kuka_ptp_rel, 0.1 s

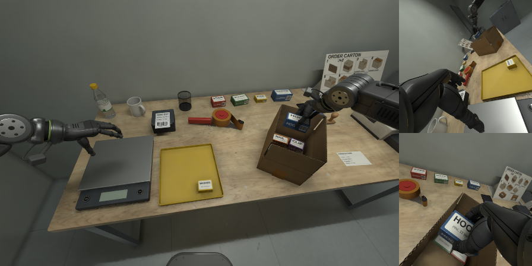R joints 100 69 -107 96 75 -58 63, 561 -373 1120, -6 26 -96, 89 -43 -17, 44, tips 13 9 104, 18 66 105, 4 66 105, -10 66 102, -23 64 92. L joints -12 80 9 116 113 -48 -43, 439 301 1132, 15 -21 -97, -56 79 -26, 81, tips 12 10 103, 18 -89 104, 3 -90 105, -10 -90 102, -23 -88 86. Torso joints 869. Base. Head 0 49. Camera 132 0 1536, 66 0 -75, 0 -100 0

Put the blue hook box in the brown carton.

R: PTP_REL {A1 -1.57, A2 -0.25, A3 -0.32, A4 -0.49, A5 -0.91, A6 1.69, A7 0.52}
R: GRIP(29.3)
